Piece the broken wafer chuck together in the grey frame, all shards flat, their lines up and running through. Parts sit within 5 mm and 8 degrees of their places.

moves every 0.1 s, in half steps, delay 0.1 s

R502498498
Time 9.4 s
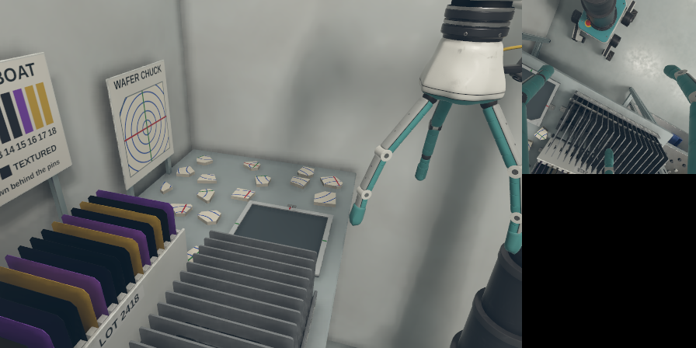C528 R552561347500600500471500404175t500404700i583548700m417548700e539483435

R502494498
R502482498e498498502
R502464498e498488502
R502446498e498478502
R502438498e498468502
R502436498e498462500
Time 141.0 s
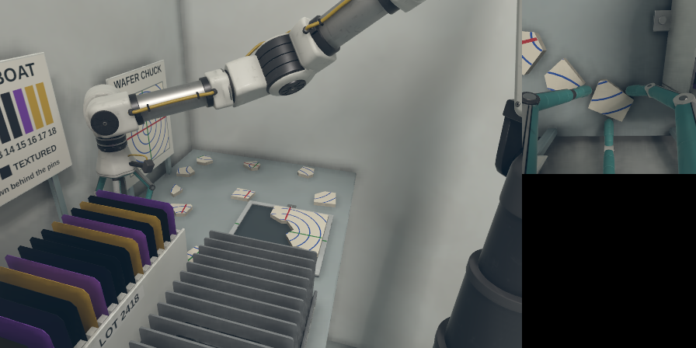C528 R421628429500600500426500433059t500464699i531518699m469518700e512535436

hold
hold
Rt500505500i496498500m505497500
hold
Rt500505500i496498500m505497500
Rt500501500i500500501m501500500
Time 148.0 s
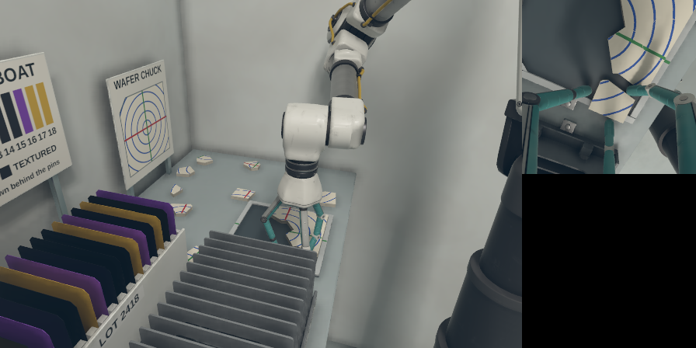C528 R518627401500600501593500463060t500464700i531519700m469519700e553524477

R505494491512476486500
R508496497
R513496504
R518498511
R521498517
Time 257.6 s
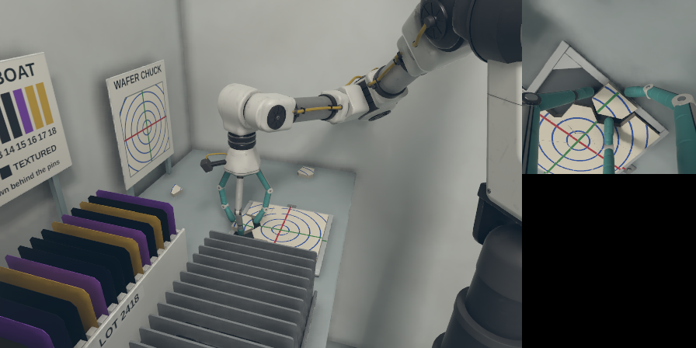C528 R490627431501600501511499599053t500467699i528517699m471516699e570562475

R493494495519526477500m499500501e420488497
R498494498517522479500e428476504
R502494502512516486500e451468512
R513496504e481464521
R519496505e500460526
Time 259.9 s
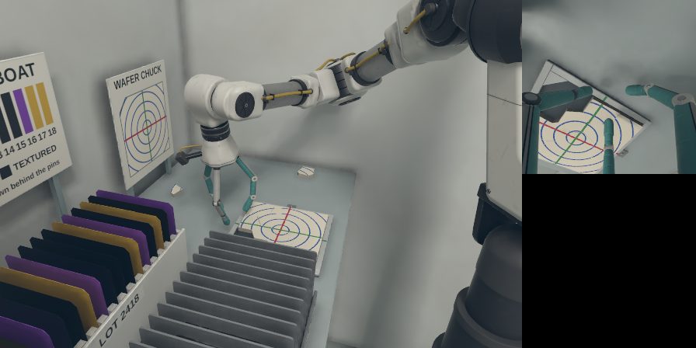C528 R480621435511599508520490598057t500465699i530517700m470517700e550553476

R370496521491486509500
R370496521492486511500
R372496521494488511500
R378496520494488511500
R391500518495490509500
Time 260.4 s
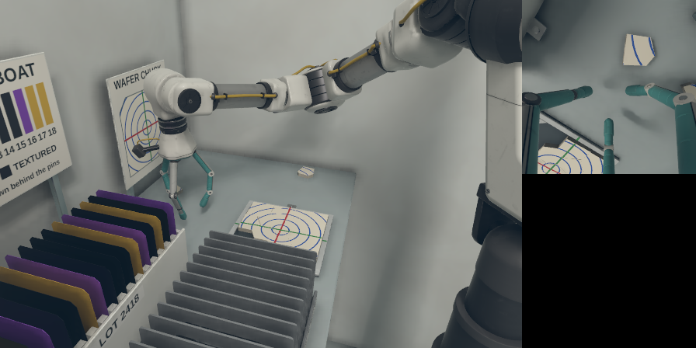C528 R453621439505600503511496599057t500465699i530517699m470517700e535556468

R409504515495490509500
R438510508
R466514505
R486510502501498504500
R496506499
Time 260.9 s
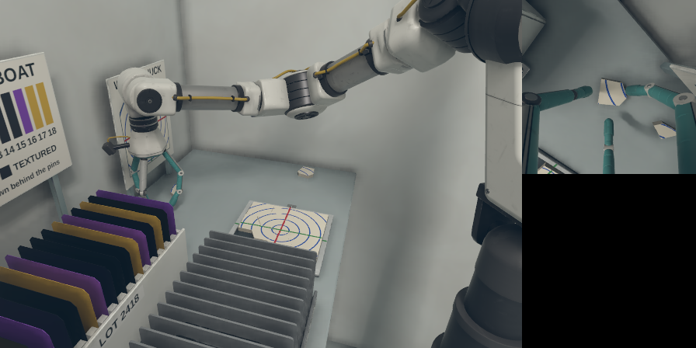C528 R436623442501600500506500600057t500465699i530517699m470517700e525557461

hold
hold
hold
R502504500
R502510500
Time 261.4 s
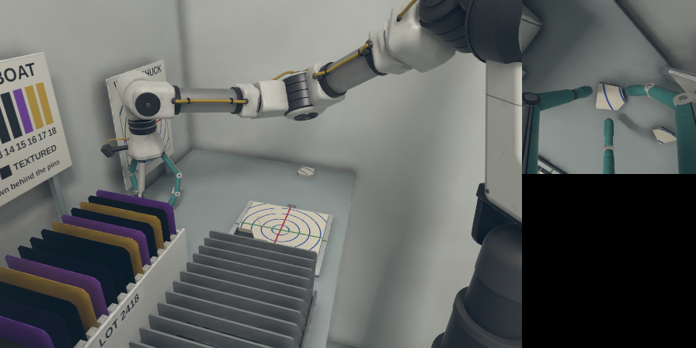C528 R435624442500600501505499600057t500465699i530517699m470517700e525558460

R502520500
R502524500498500502500
R502522500
R504516499
hold
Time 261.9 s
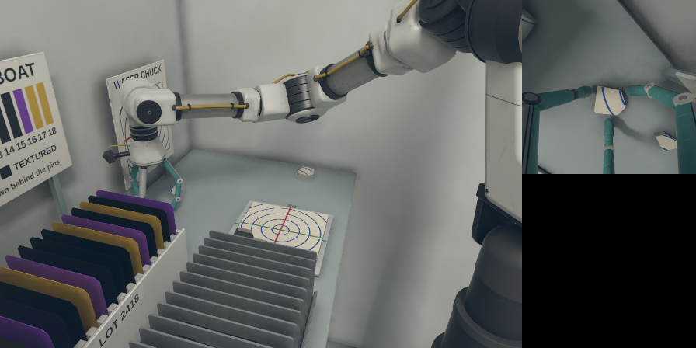C528 R434628442500600500505500600057t500465699i530517699m470517700e525559460

hold
hold
R502498500
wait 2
Rt500503500i498499500m503498500
Rt500505500i496498500m505497500
Rt500505500m505497500
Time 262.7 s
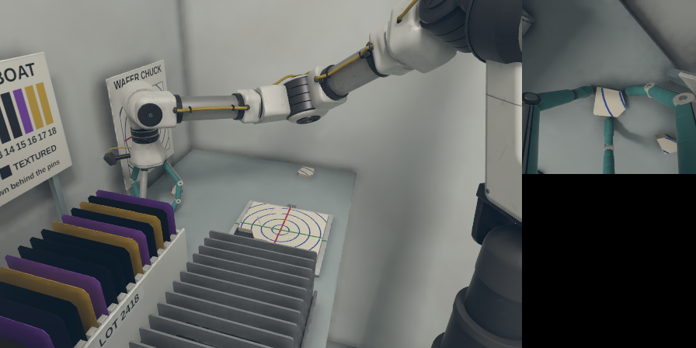C528 R434629442499600500505500600056t500466699i530517699m470517700e526559460

Rt500505500i496498500m505497500
Rt500505500i496498500m505497500
Rt500505500i496498500m505497500
Rt500501500i499499500m503499499
Rt500506498i492495498m509495497
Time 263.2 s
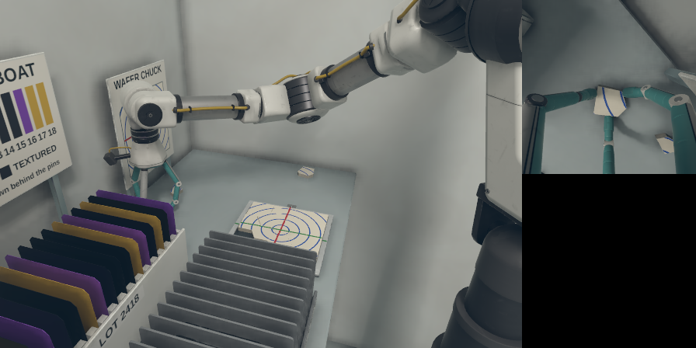C528 R434629442499600500505500600043t500473700i525515700m476513700e526559460

Rt500511497i485491496m515491495
Rt500514496i481490494m518489494
R504494497
R504480497500496500500
R506464497500488500500i483489494m518491494
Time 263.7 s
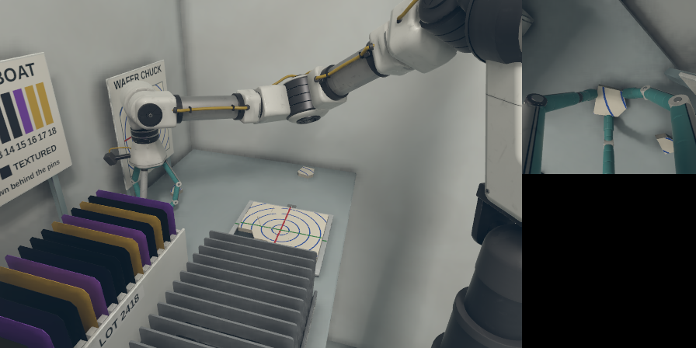C528 R434629442499600500505500600040t500475699i524515699m478512699e526559460

R515454493500458500500
R526452488502424500500e510462537
R542464483502398500500
R551474480502384500500
R557484477500378498500
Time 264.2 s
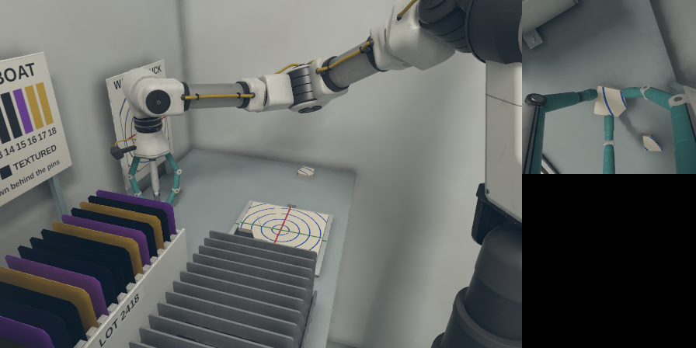C528 R438622441499600501465499594040t500475699i525514699m478513699e527554465

R559490474500376498500
R561494474500376498500
R561496474500376498500
R561496476500374498500
R559496476500374498500
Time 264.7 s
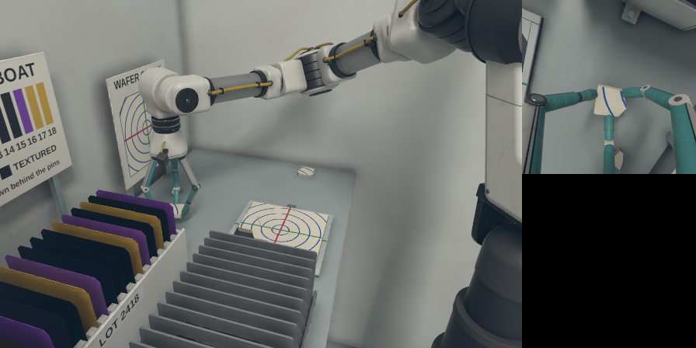C528 R450620436499600500406499535040t500475699i525514699m478513699e533547473

R559498476500374498500
R559498474500376500500
R561498474500376500500
R561496474500376500500
R561496474500374498500
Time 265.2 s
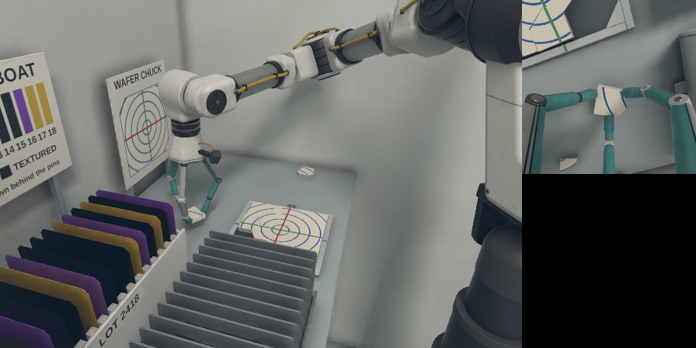C528 R461621431499600500412499452040t500475699i525514699m478513699e538538480

R559496474500374498500
R559496476500374498500
R561498474500376498500
R559498476500376498500
R559498474500376498500
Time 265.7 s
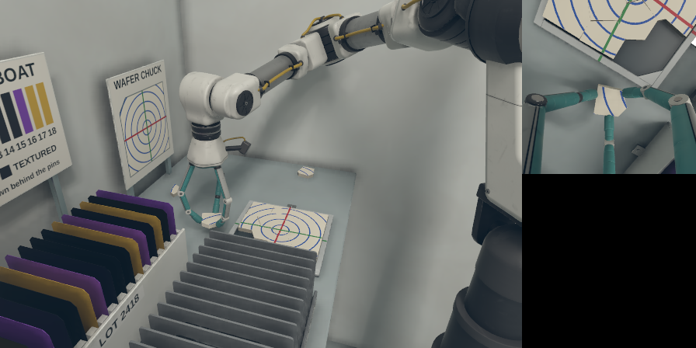C528 R472620426500600500479500402040t500475699i525514699m478513699e542530484

R559500474500376500500
R557502475500378500500
R551506480500388500500
R542510483500404498500
R528514487500428498500i482488494m516491495
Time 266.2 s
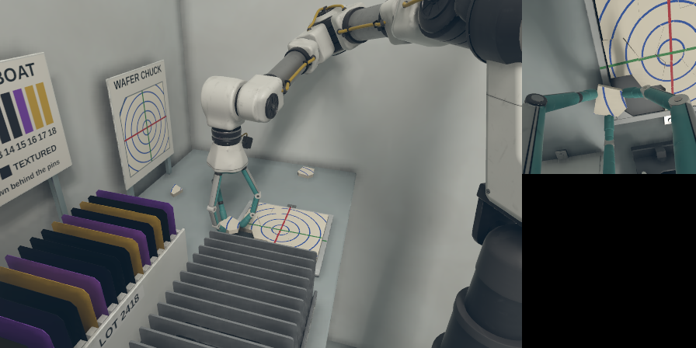C528 R483621422500600500558500418040t500475699i525514699m478513699e544524486

R515514492500450500500
R507510495500470500500
hold
hold
hold
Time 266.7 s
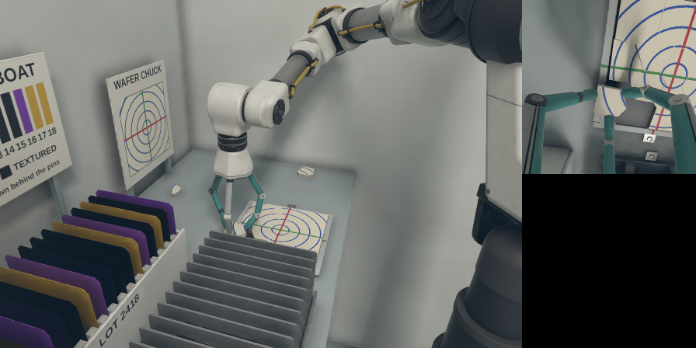C528 R485624421501600500579500438040t500475699i525514699m478513699e544525486

hold
R501504496
R503512493500500502500
R503516493
R503514495
R502508498
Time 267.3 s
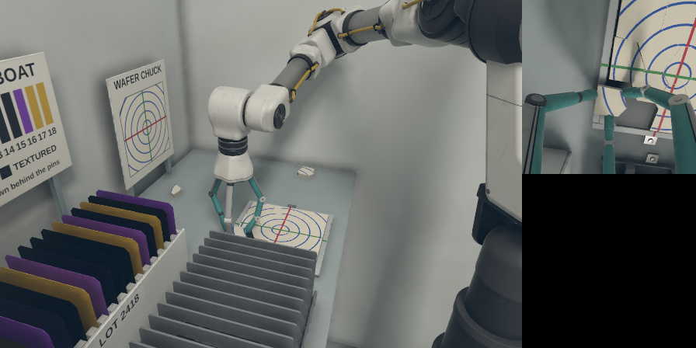C528 R485626420500600500579500439040t500475699i525514699m478513699e544526486

R502504500
hold
hold
hold
Rt500510498i487492496m512493497
Rt500503499i495497499m504498499
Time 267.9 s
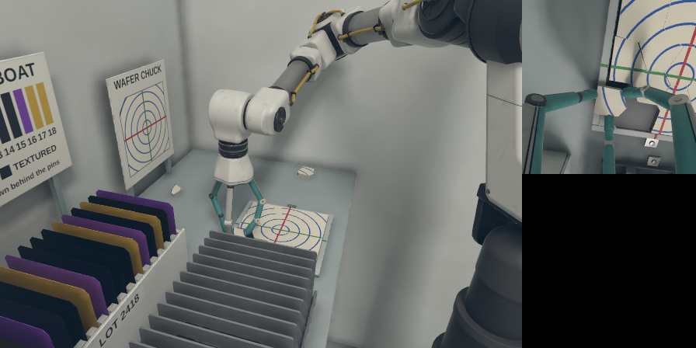C528 R485627421500600500579500439040t500475699i525514699m478513699e544527485

Rt500499500i501500500m499500500
Rt500499500i501500500m499501500
Rt500498500i501501500m499501500
Rt500498500i502501500m498501500
Rt500495500i504502500m496502500
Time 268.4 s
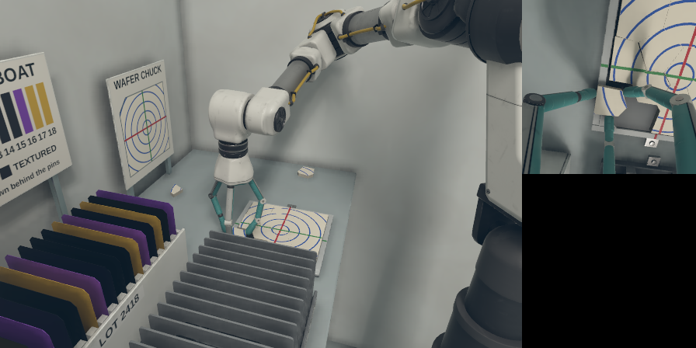C528 R485627421500600500579500439045t500472699i527515699m476514700e544527485

Ri503502500m496502500
Ri501501500
Ri499500500m498501500
R502496498
R502484498
R502472498500498500500
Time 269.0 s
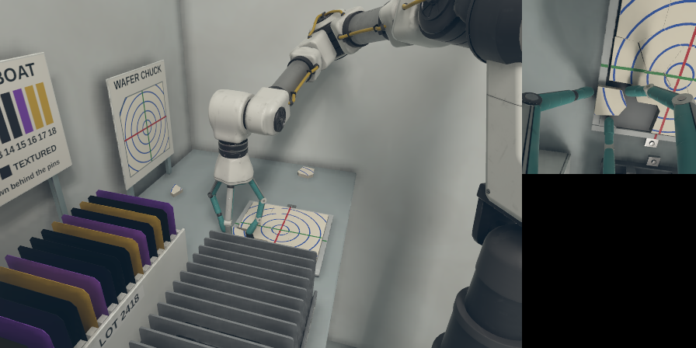C528 R485627421500600500579500439053t500467699i529517699m471517700e544527485

R502472500503494493500
R502480500506488487500
R502488498507484481500
R500494498509482480500
R502506498508486485500
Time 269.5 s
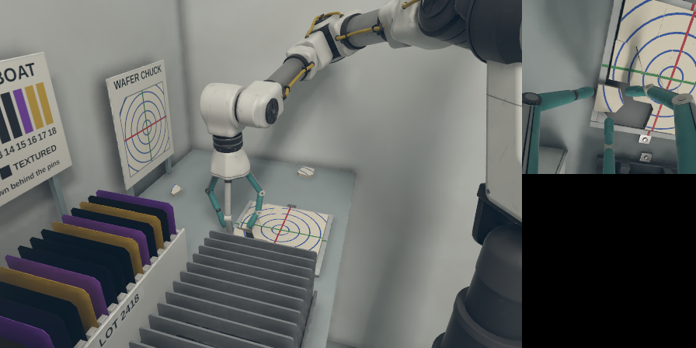C528 R486623421506600503582496443053t500467699i529517699m471517700e542528484

R504518497
R506518499
R511512502
R519504505
R525500506
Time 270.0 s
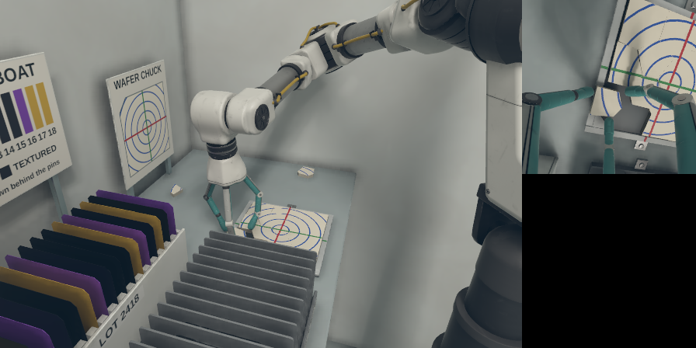C528 R487626421512599506585493447053t500467699i529517699m471517700e540534482

R528498508
R526498508
R521498505
R515498504
hold
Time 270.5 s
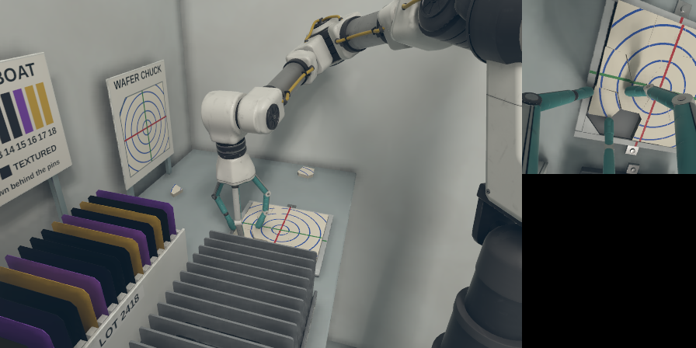C528 R491626423511599506585493447053t500467699i529517699m471517700e542530484

R506496499
hold
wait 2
R502488500500504500500t500497500i503501500m497501500
R504480501500510502500
R506472509503530504500i502501500m498501500
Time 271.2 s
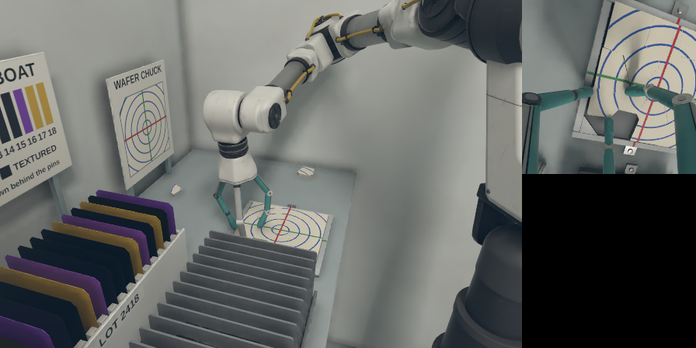C528 R492626423512599506585493447055t500466699i529517699m470517700e543529484

R509470519505548505500
R512476526507558505500
R513482528507556503500
R510490523505544503500
R507492517502532502500
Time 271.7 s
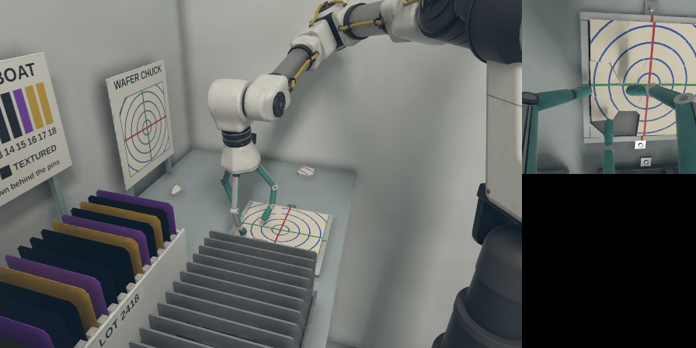C528 R493621427510599506566497425059t500464699i531518699m469518700e545521487

R506496509
R505496503500510500500
hold
R502498500
hold
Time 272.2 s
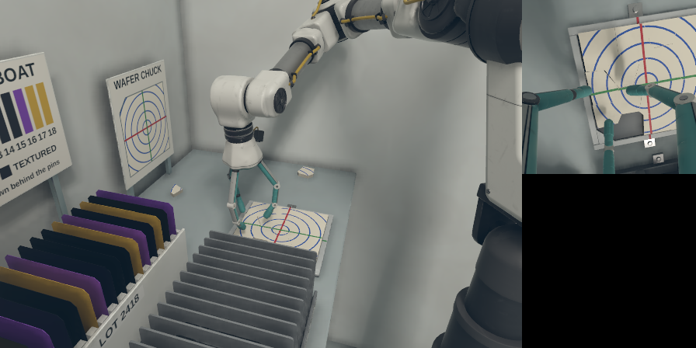C528 R494621429511599505555498416059t500464699i531518699m469518700e546517488

hold
hold
R502500498e502494500
Re502490500
Re502488498
R504498497e501486496
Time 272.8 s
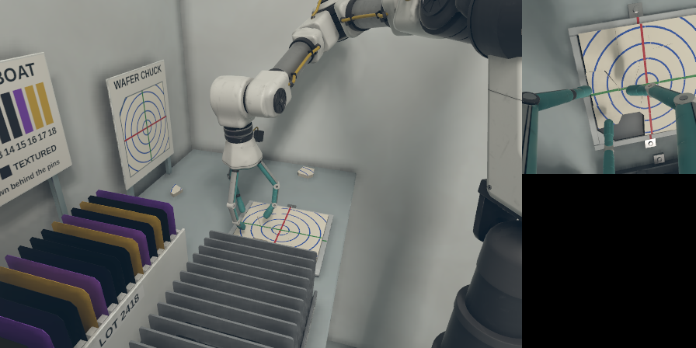C528 R494621429511599505555498416059t500464699i531518699m469518700e546516488

Re501486496
Re501484496
R504498497
hold
hold
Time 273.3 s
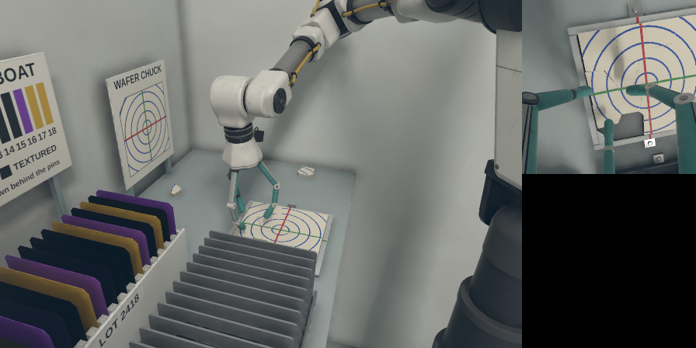C528 R494621429511599505555498416059t500464699i531518699m469518700e545514487

hold
hold
Re506502501
Re512514500
Re518524499
Re524536498
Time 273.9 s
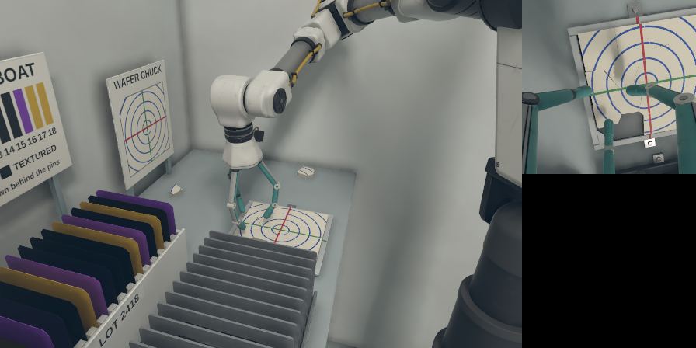C528 R494621429511599505555498416059t500464699i531518699m469518700e546515487

Re528542497
Re534554495
Re539566490
Re544578485
Re547588476
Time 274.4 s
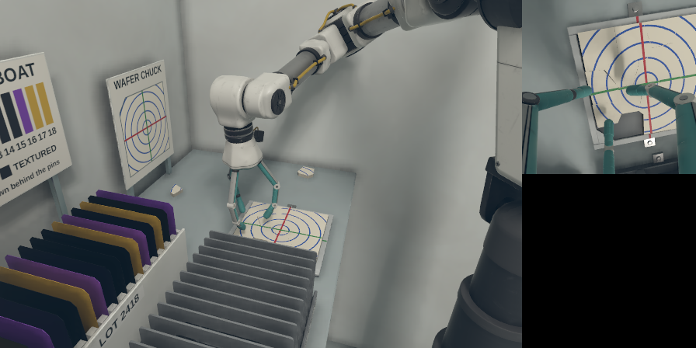C528 R494621429511599505555498416059t500464699i531518699m469518700e552525485

Re549596468
R502498500502500502500e550604457
Re551606449
Re539586455
hold
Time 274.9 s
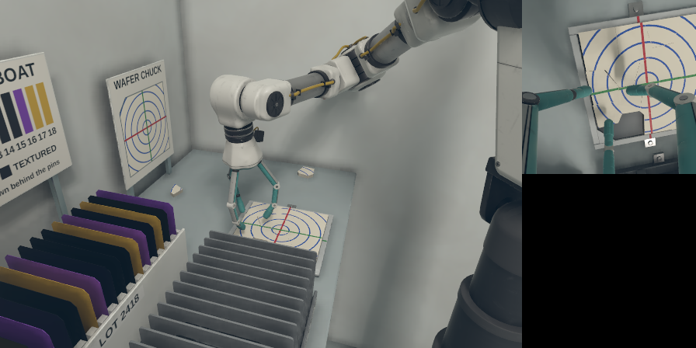C528 R494621429510599505555498416059t500464699i531518699m469518700e561544479

hold
hold
hold
hold
R508496509502514500500e508484513
R516496522502530502500e520470521
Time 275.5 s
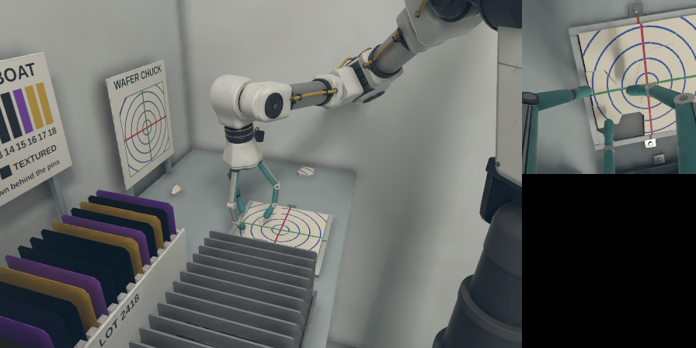C528 R494621429510599505555499416059t500464699i531518699m469518700e564551475

R525496541505560505500e546476521
R533498555507584507500e569490513
R541498566509604509500e581490511
R544498574509614509500e591504499
R545496576509620509500e595518487
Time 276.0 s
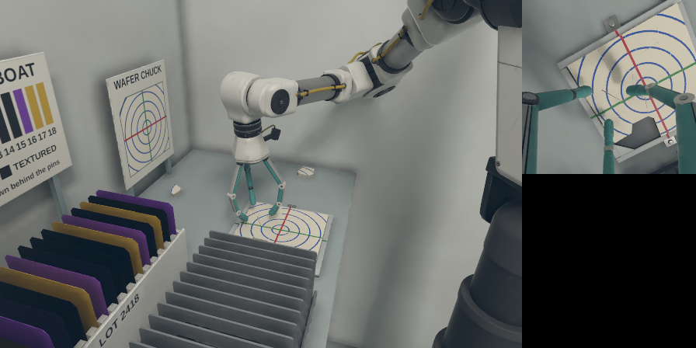C528 R498621437509599504517503401059t500464699i531518699m469518700e572548478

R547496577509622507500e591512487
R547496579509622507500e588514480
R545496580509622507500e583516474
R545498580509622507500e577510477
R547498577507622507500e572518470
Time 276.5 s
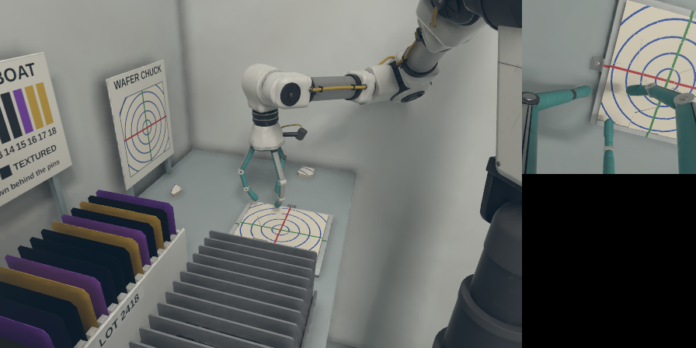C528 R507621453507600503439507421059t500464699i531518699m469518700e590550475

R547498577507622505500e567526461
R547498577507622505500e560516468
R545498578507622505500e551516467
R545498578507622505500
R545498578505622505500e541518467
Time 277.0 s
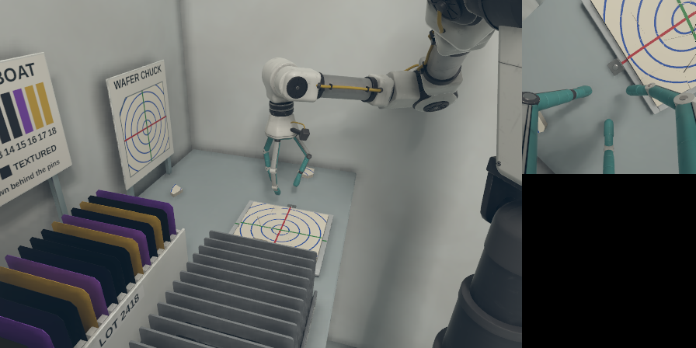C528 R516621468505600502400505494059t500464699i531518699m469518700e604554468

R545498576505622505500e535518468
R545498576505622505500e530510475
R545498576503622506500e525508480
R545496578503622504500e516516475
R545496576503622504500e513512482
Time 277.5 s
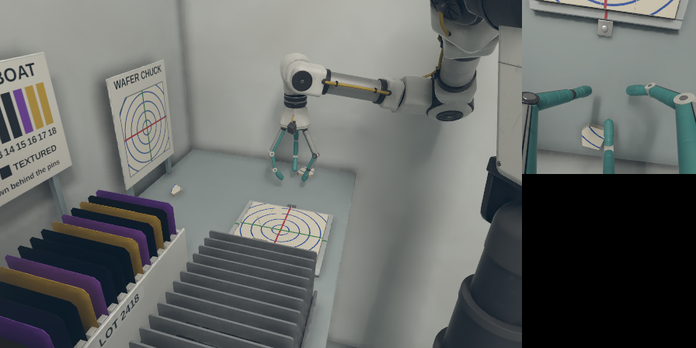C528 R524621484503600501429501571059t500464699i531518699m469518700e612558462

R543498576503622504500e508510485
R542500574503618504500e504510487
R539502567500608502500e506500497
R533506555500592502500e502502498
R523510539500570502500e497504496
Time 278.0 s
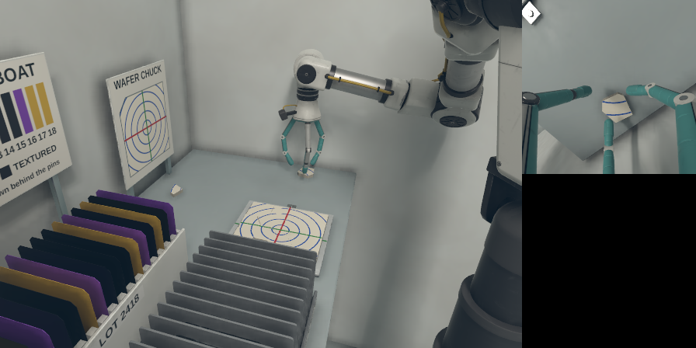C528 R533621499501600500503500600059t500464699i531518699m469518700e614560458

R514514522502548502500
R506512509502528500500
hold
hold
hold
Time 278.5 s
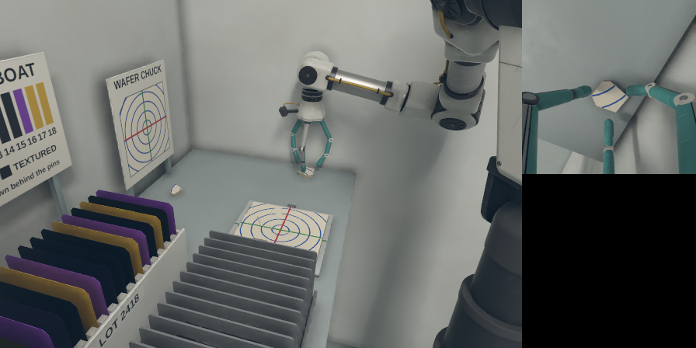C528 R536623505500600500537500593059t500464699i531518699m469518700e614561457

hold
hold
hold
hold
R497496496
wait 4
Re482522489
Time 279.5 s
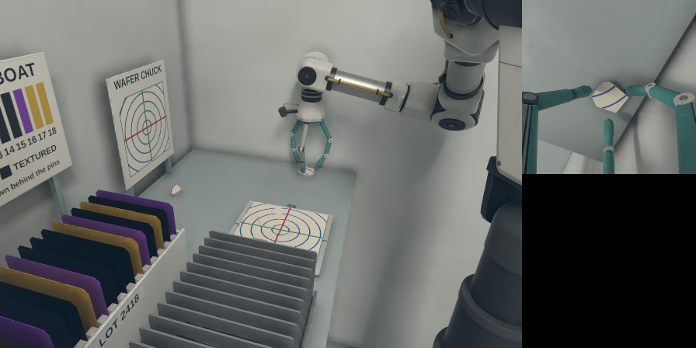C528 R535623505500600500537500593059t500464699i531518699m469518700e614561457

Re467542473
R500498498e455556459
Re446558456
R500498498500500500500e447552458
Re459536472
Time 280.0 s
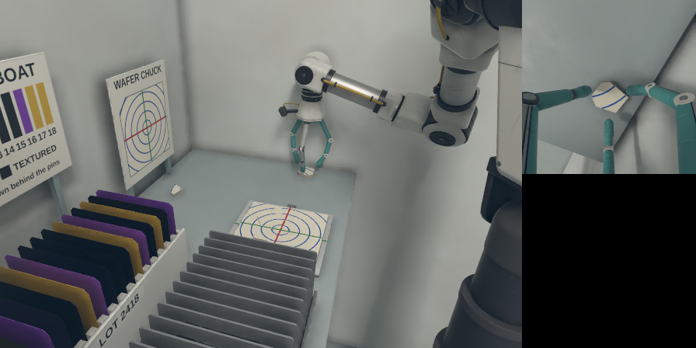C528 R535623505500600500537500593059t500464699i531518699m469518700e609568451

hold
hold
hold
hold
R501504496e503494506
R503512495e509490509
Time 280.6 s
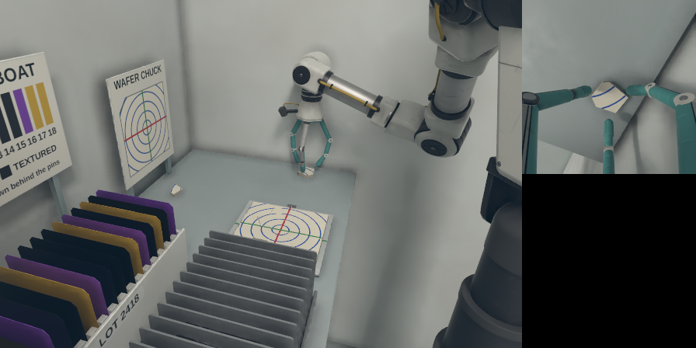C528 R535623505500600500537500593059t500464699i531518699m469518700e604573447

R503522495e516486512
R503528495500498500500e516486512
R501526496e512490510
R502518498
R500510498
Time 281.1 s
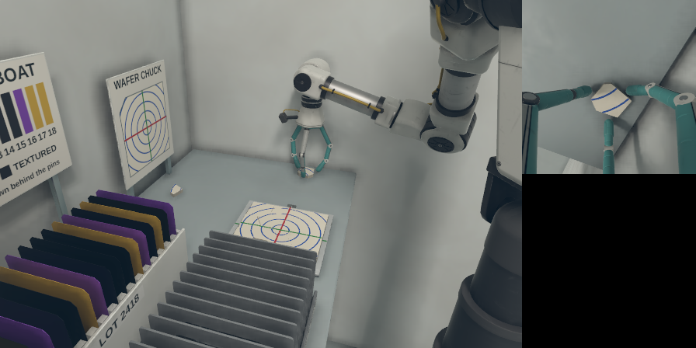C528 R536628504500600500536500593059t500464699i531518699m469518700e607571448

hold
hold
hold
hold
Rt500504500i496498500m505498500
hold
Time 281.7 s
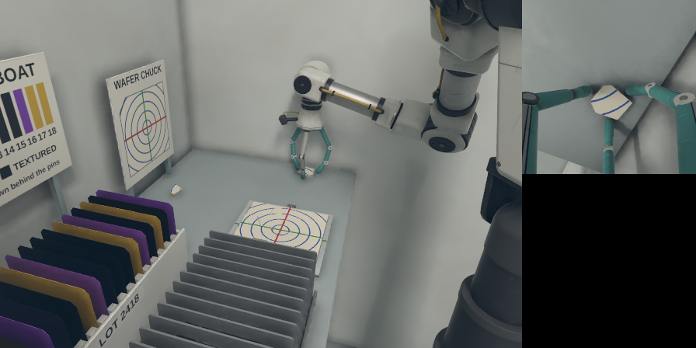C528 R536629504500600500536500593059t500464699i531518699m469518700e608571448

Rt500504500i496498500m504498500
Rt500504500i496498500m504497500
Rt500504500i496498500m504497500
Rt500504500i496498500m505497500
Rt500501500i497498499m503498499
Rt500506498i491495497m510495497
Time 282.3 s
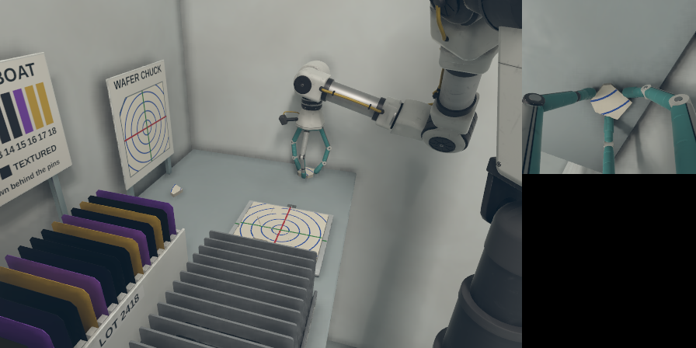C528 R536629504500600500536500593046t500471699i526515700m475514700e608571448

Rt500512497i484491495m516491495
Rt500514496i482490495m518490494
R500488498m518490494e502490512
R500472498500498500500t500512497e512474526
R493456481502478500500i482491495e535444551
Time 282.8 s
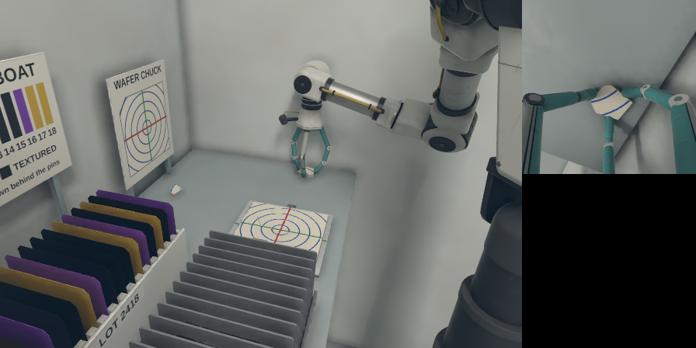C528 R536629504500600500536500593043t500473698i525514699m476514699e608571448

R480448451500446500500e544428562
R466454414500414500500e542430558
R456468390500394500500e526442548
R452484376498384500500
R449492371498380500500
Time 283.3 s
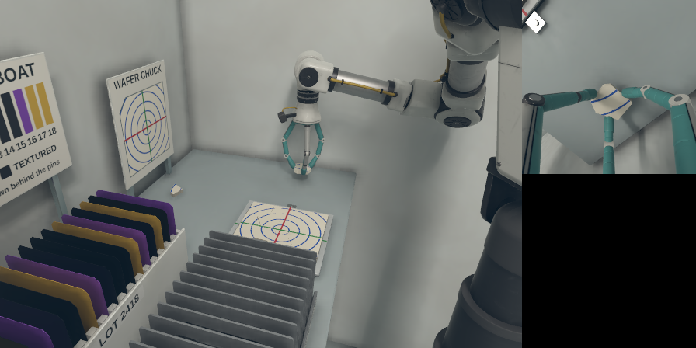C528 R531621494500600501499499600043t500473698i525514699m476514699e615560457

R449496371498378500500
R448498369498376500500e471470543
R448498369498376500500e457472546
R448498369498378500500e444468552
R449498371498378500500
